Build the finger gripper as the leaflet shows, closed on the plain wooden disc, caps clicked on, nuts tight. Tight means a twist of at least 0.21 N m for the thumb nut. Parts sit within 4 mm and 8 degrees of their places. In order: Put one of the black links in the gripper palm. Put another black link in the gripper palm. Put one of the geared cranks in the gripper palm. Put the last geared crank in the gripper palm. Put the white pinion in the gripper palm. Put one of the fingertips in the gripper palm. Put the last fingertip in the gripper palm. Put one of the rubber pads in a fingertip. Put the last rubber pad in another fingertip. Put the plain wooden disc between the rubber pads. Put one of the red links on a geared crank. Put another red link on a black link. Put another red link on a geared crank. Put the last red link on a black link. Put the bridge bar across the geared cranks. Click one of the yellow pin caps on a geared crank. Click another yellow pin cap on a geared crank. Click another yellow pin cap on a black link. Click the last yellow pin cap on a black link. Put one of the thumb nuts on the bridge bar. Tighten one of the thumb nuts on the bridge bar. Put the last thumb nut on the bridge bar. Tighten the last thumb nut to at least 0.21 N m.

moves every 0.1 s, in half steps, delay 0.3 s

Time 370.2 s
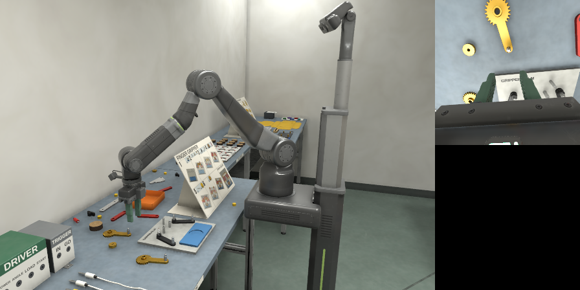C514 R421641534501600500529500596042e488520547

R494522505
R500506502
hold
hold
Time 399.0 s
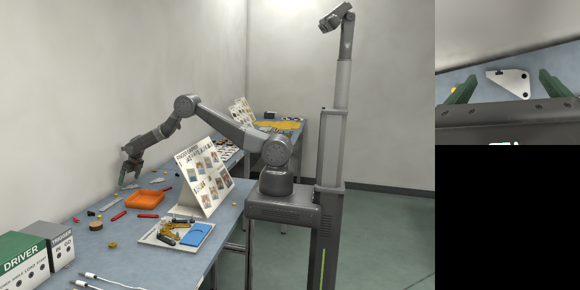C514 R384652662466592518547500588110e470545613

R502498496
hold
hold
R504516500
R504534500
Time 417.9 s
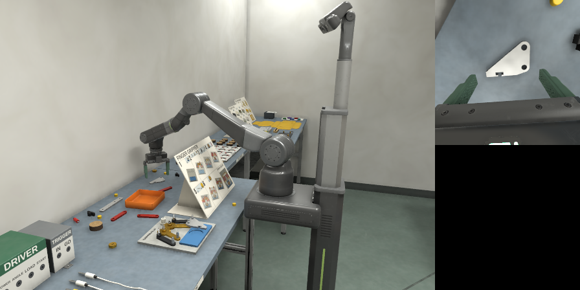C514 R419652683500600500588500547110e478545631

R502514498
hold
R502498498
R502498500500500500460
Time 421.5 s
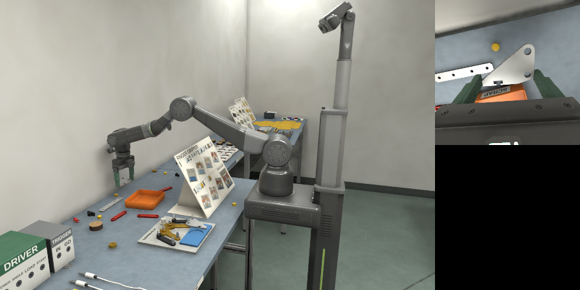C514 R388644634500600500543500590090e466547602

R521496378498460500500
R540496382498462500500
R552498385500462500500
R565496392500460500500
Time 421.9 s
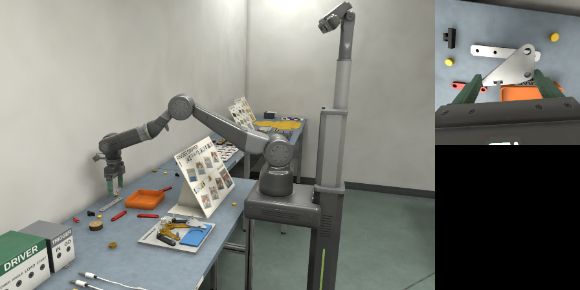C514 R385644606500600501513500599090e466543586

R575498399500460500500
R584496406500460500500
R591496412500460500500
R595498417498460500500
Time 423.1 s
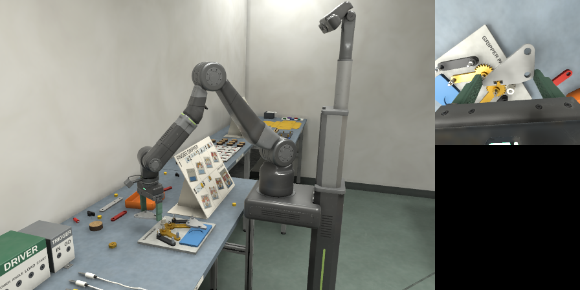C514 R441644542499600500426499568090e494511551

R604506445500464500500
R579516457500472498500
R548524474500482498500
R521518490
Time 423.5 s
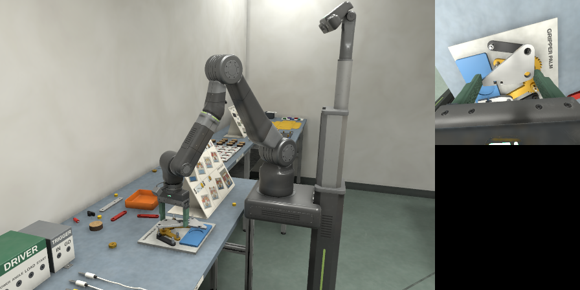C514 R465644528499600500410499543090e507505542

R508504499498498500500
R502498502
hold
hold
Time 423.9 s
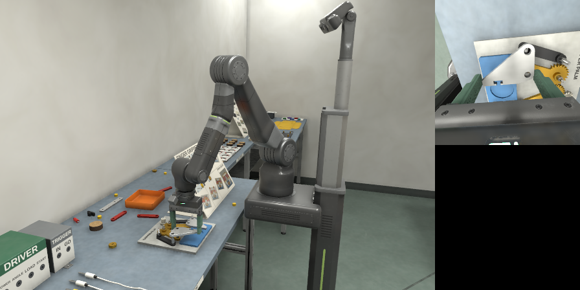C514 R474648523500600500405500532090e512506535

hold
R500500502
R500500504
hold
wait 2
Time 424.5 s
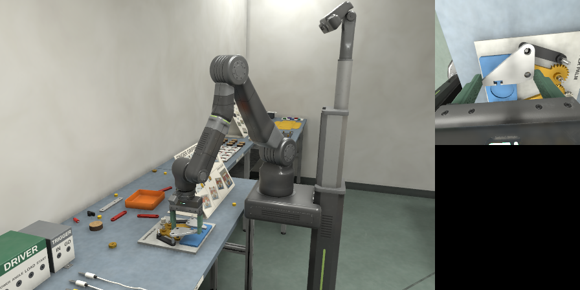C514 R474648523500600500405500532090e512506535

R500500502
R502506502
R502516502
R502524502
R500528502
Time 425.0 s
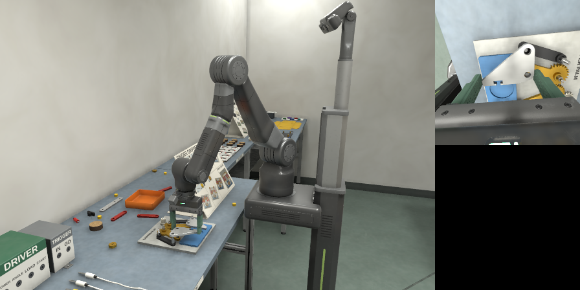C514 R474649524500600500405500532090e511506535

R500526502500500500510
R500516502500500500507
R502504502
hold
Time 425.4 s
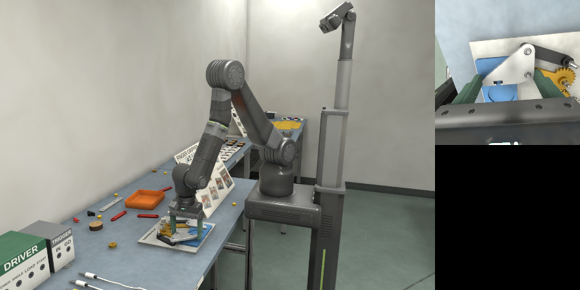C514 R474654524500600500405500532090e508509533

hold
hold
R500466502
R496432502500500500460
R479412512500498500460
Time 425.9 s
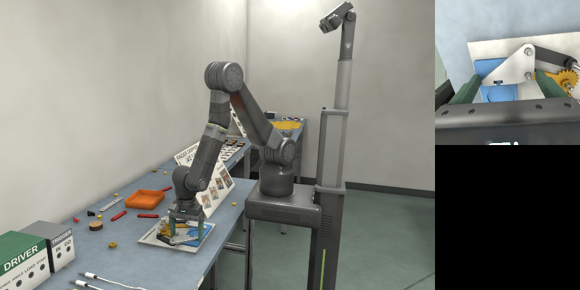C514 R474656524500600500405500532097e507511532

R456414522500496500463
R425442539500492500500
R402476553500488500500
R393494564500488500500
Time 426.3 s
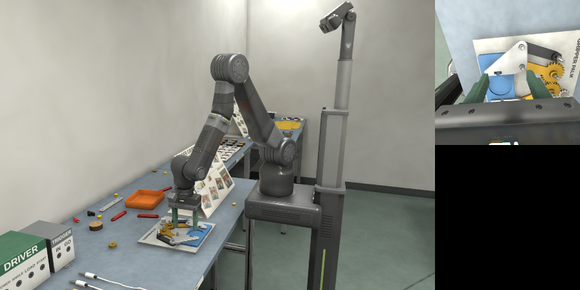C514 R472643525500600500405500531057e513503539

R396498569500488500500
R402498577500486502500
R409500584502486502500
R418500592502488502500
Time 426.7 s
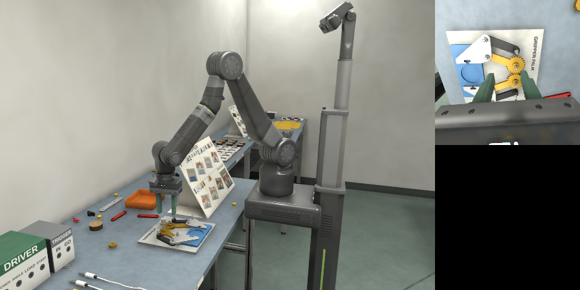C514 R452636535500600499403500524039e506503548

R428500599500488502500
R441500608500488502500
R454500613500488500500
R466500617500488500500
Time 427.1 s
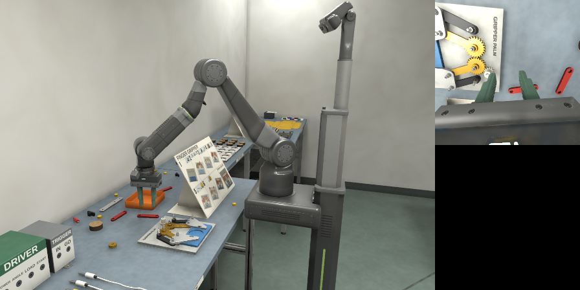C514 R431636553500600500401500514039e494509558

R479500622502488502500
R495502623502488502500
R505502624500486502500
R515502623500486500500
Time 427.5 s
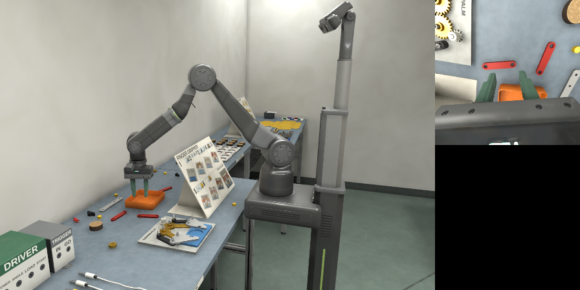C514 R420636578501600499400501504039e487513571

R523502622500488500500
R529502622502488500500
R533502622502488500500
R537504619500488500500
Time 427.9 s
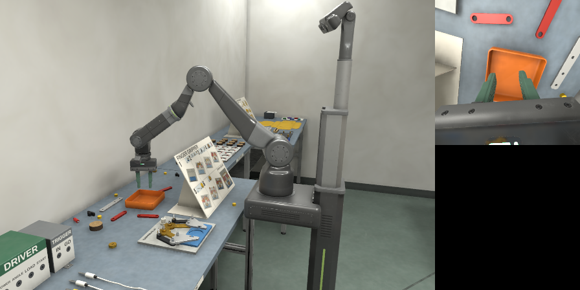C514 R420637602500600499400500495039e485515586

R540506617500488502500
R540506617502488502500
R540506617502488500500
R538508617502488500500
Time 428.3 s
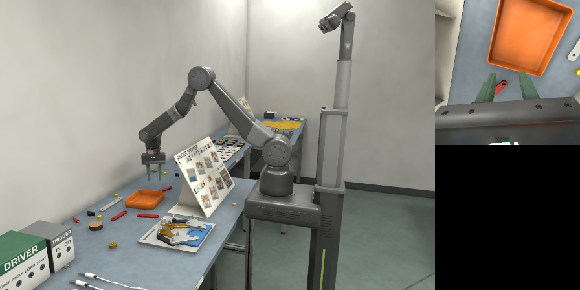C514 R427638632500600499401500485039e486515601

R536508617500488500500
R535510619500486500500
R531512620502486500500
R525514618502488500500
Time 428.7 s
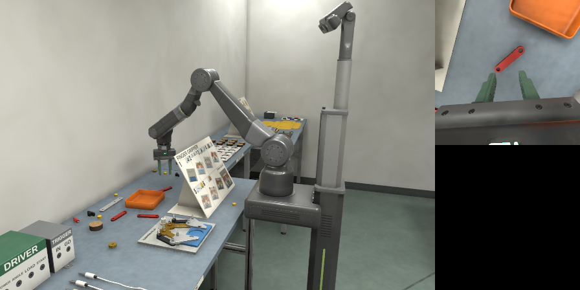C514 R435640658500600500403500475039e489518616

R519518619502488500500
R510524618502488500500
R504530608500490500500
R499534576500492502500
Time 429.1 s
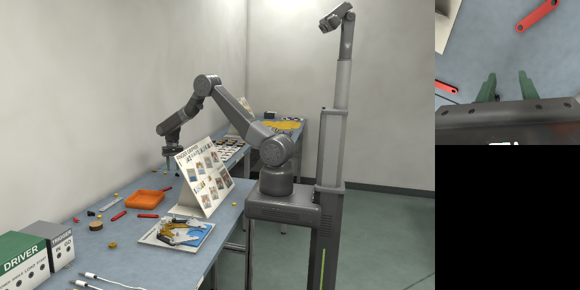C514 R442643685500600499406500466039e491526632

R498534544
R498518518502498500500
hold
hold
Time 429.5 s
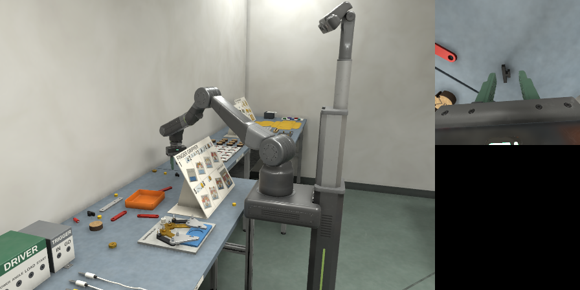C514 R443650708500600499409499458039e491541646

hold
hold
hold
R500498496
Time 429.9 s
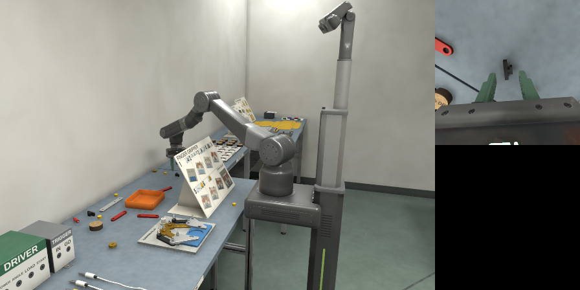C514 R443652710500600499409500458039e490544648

R499498494
hold
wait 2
R502512498
R502528498
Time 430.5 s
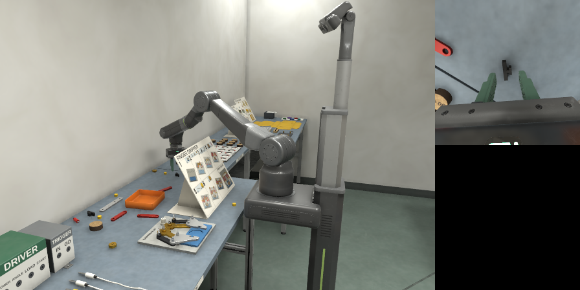C514 R442652710500600499409500458039e490544647

R502530498
R502520498
R502510496
hold
hold
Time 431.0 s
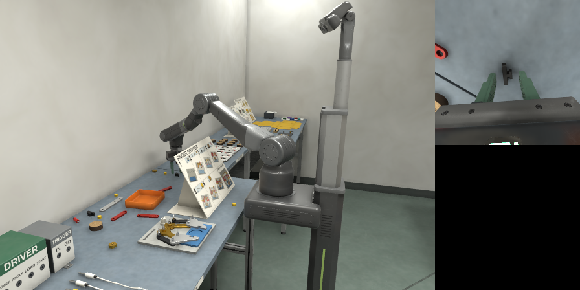C514 R442657710500600499409500458039e489547648

R502496498500500502461
hold
hold
hold
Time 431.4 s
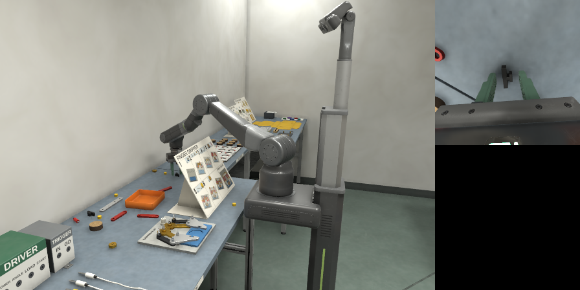C514 R442659710500600499409500458039e489548648

hold
hold
hold
R500498498
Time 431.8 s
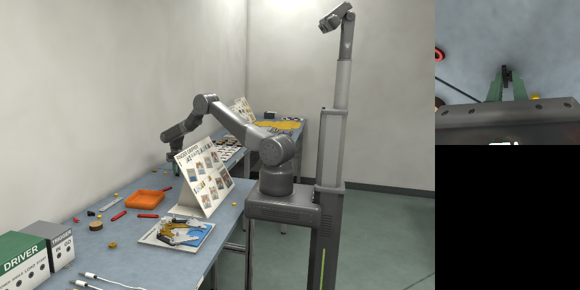C514 R442658710499600499409499458016e489548648

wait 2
R500464496
R493430489502504500500
R472416460502518500500
R450426430500532498500
R432452410500540498500
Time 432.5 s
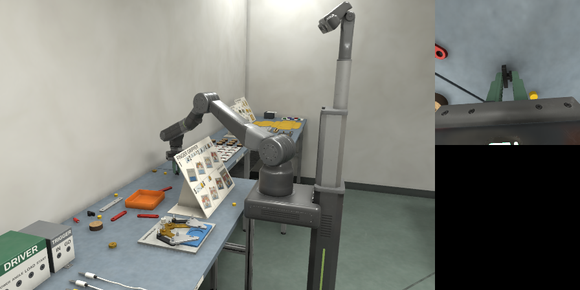C514 R442653710499600500409499458015e489546648

R427482398498544500500
R424496394498546500500
R426496394500548500500
R428498392500548500500
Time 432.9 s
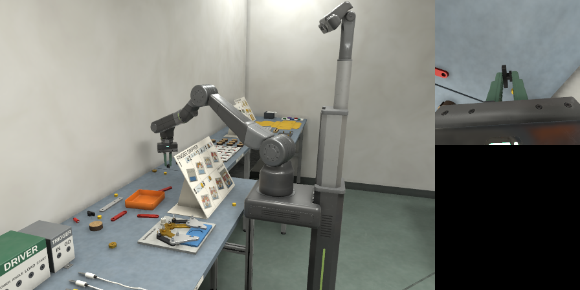C514 R430641694500600500402500482015e487536637

R430498390500548502500
R432498390500548502500
R434498387500548500500
R440498385498548500500
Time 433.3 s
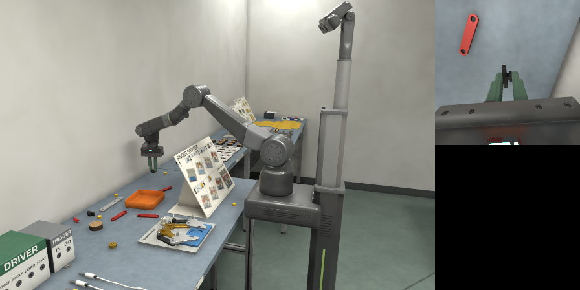C514 R414641670500600500402500518015e479536624

R444498385498548500500
R451498382500548500500
R457498377500548500500
R465498375500548502500
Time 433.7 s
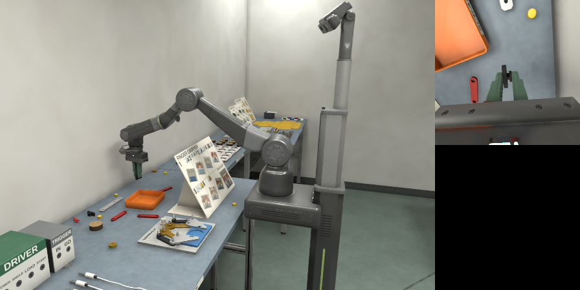C514 R399640645500600500415500552015e473538610

R477498374500548500500
R491498372498548500500
R505498373498548500500
R525498377500548500500
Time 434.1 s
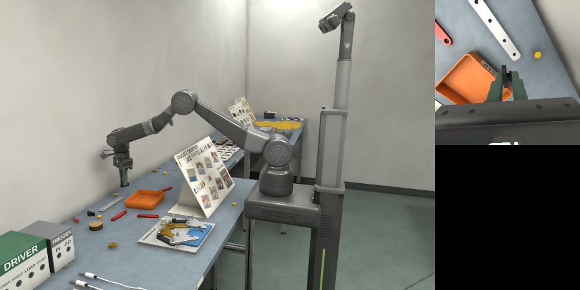C514 R390641618500600501439499579015e469539595

R544498380500548500500
R562496388498548502500
R577496399498548500500
R593498412498548500500
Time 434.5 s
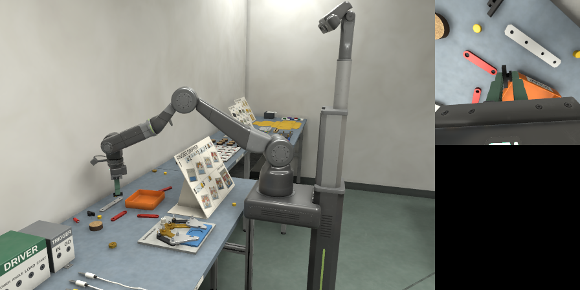C514 R392641590500600501472499596015e470535579

R601498421500548500500
R610498430500546498500
R615498438498540498500
R618498445498524500500
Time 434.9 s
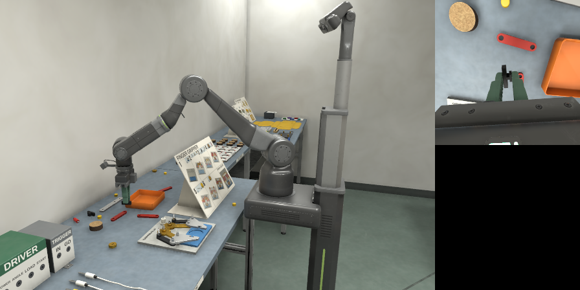C514 R410641568499600500508500600015e479523567

R622498451
R625498457
R625498461
R625498465
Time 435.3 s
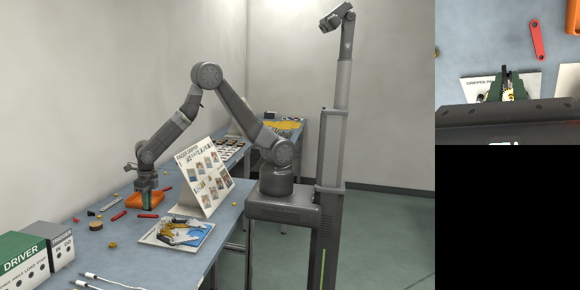C514 R435641555499600500532500595015e492511559

R626500469
R624512475
R614526478
R579540485500500498500
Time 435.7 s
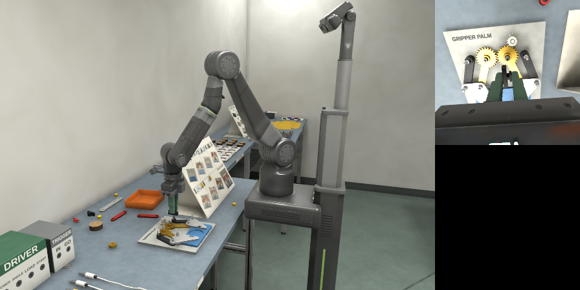C514 R463641546499600500532500595015e506502552

R540544494
R514530501
hold
hold
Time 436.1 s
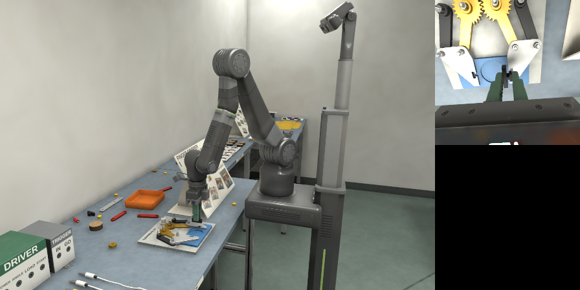C514 R483647542500600500532500595015e513500544

hold
hold
hold
hold
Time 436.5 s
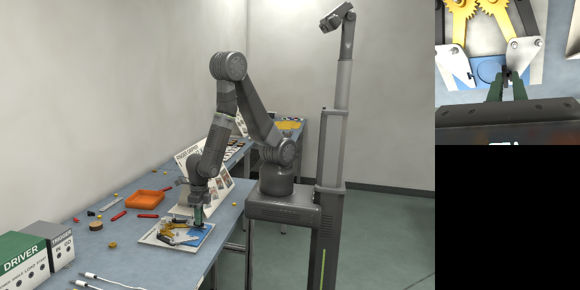C514 R484650542500600500532500595015e511503542

R500500504
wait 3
R502502502
R502508502
R502514502
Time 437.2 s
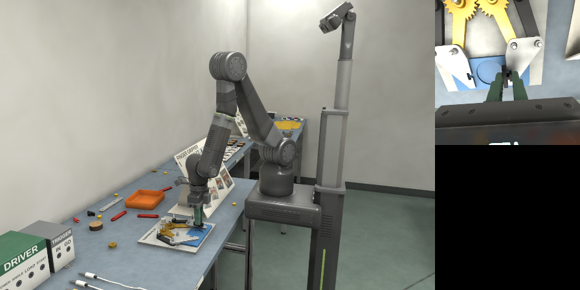C514 R484650542500600500532500595015e511503542

R500518502500500500510
R502514502500500500508
hold
hold
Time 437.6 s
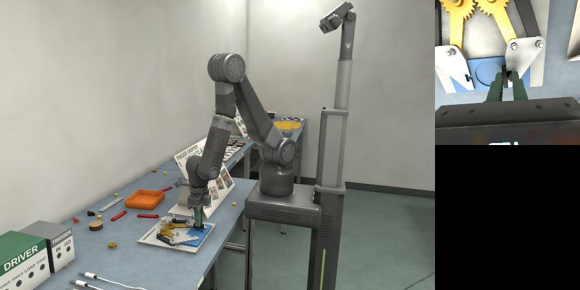C514 R484652542500600500532500595015e509504541

R500500502
hold
hold
hold
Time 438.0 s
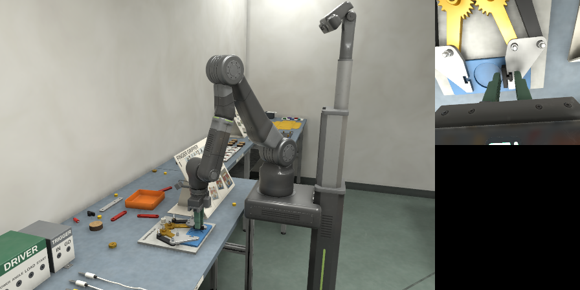C514 R484654542500600500532500595023e508506540

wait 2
R502476502
R502456502
R502452502
R502462502
R500478500
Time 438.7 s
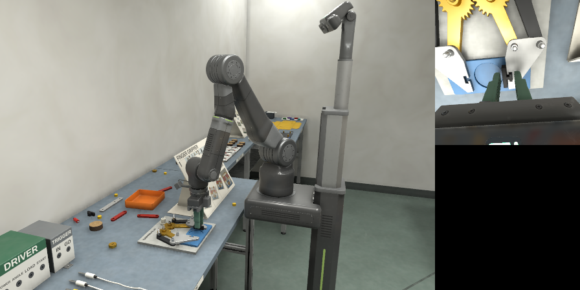C514 R484652542500600500532500595023e509504541

hold
hold
hold
B500504500
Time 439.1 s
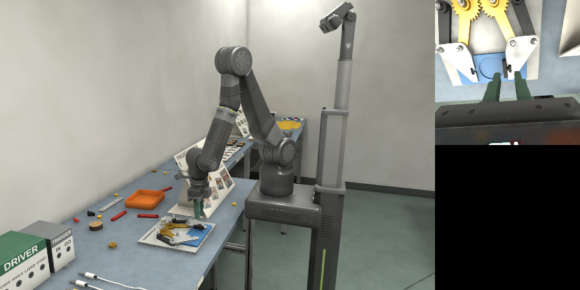C514 R484644542500600500532500595023e516498546

B500514500
B500528500
B500542501
B500552501
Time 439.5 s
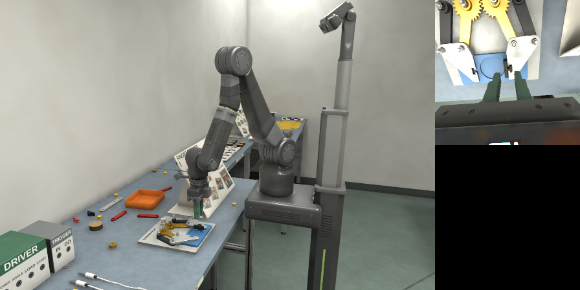C514 R484644541500600500532500595023e515498545

B500557500
B501556500
B501552501
B500543501
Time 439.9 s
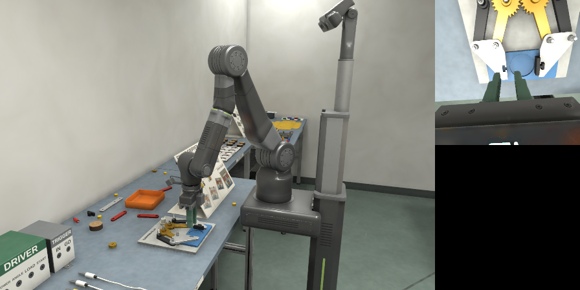C514 R478644523500600500532500595023e510498529

B500532500
B500517500
hold
hold
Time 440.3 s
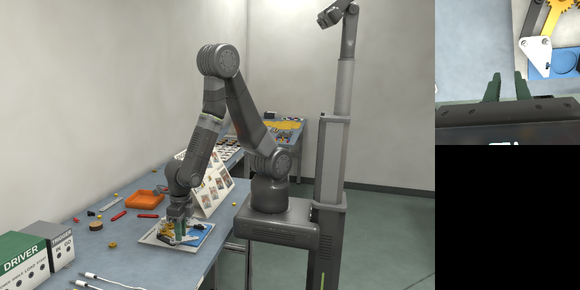C514 R470644502500600500531500595023e503498508

hold
hold
hold
hold
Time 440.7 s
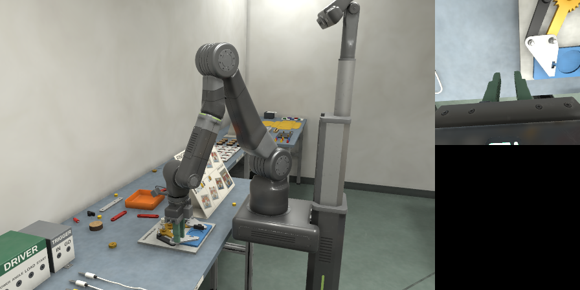C514 R470644501500600500532500595023e501498504

hold
R485474513500500500516
R466452527500502500500
R438460551500504500500
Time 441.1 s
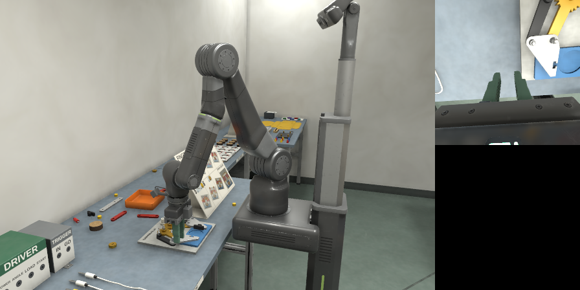C514 R470644500500600500531500595023e501498503

R413478568500504500500
R400492577500504500500
R398498579500506500500
R398500579
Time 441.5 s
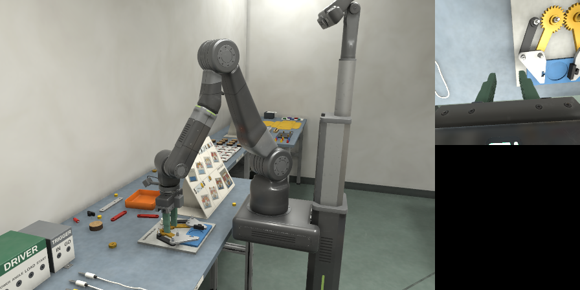C514 R460636508500600500533500594039e502495511

R400502579502504502500
R400504579502506502500
R400504577502506502500
R400504577500506502500
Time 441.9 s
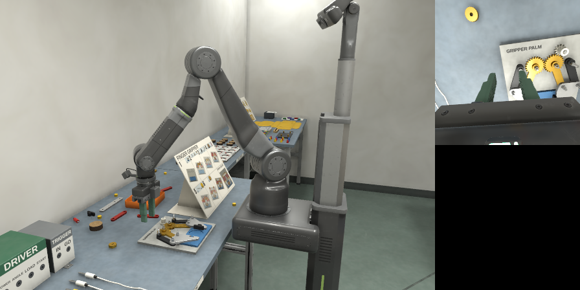C514 R437636525501600499536500593039e490500522

R400504577500506500500
R402506579
R402508577500504502500
R402510577500506502500
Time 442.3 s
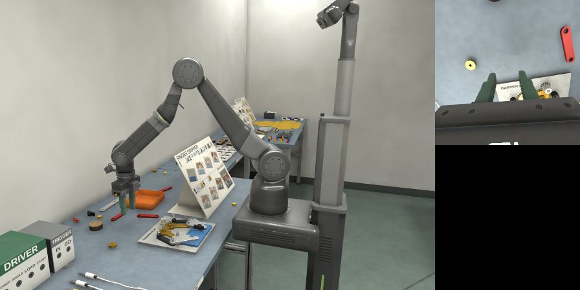C514 R415637542500600500541500591039e477508531

R402512577502506502500
R402516577502504502500
R404520574500504502500
R406530572500506502500
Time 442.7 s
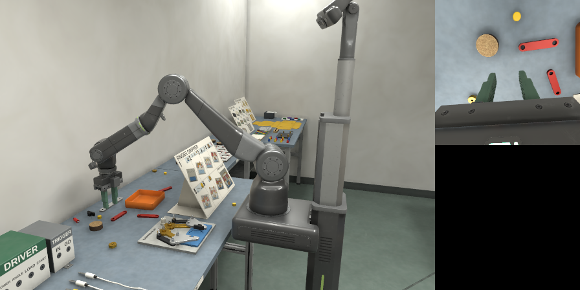C514 R395639557501600499544500590039e465521540

R413538566500506502500
R440544547
R468540527
R489522509
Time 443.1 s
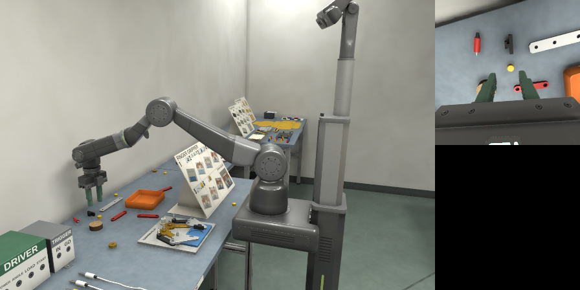C514 R371645575501600500548500588039e452543549

R498506502
hold
hold
R502516498
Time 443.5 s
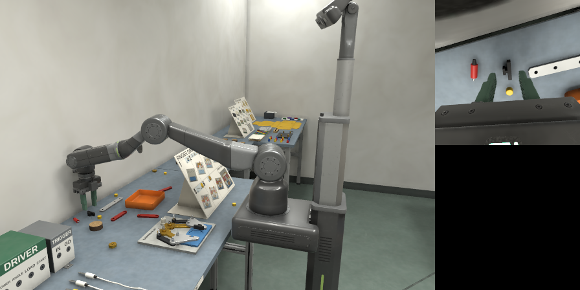C514 R364652580500600500548500588039e447559553

R502530498
R502532498
R502522500
R502510500
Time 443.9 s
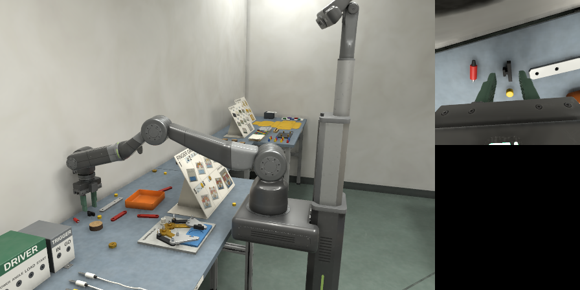C514 R364653580500600500548500588039e446560553

hold
R502498500
R502498500500500500461
hold
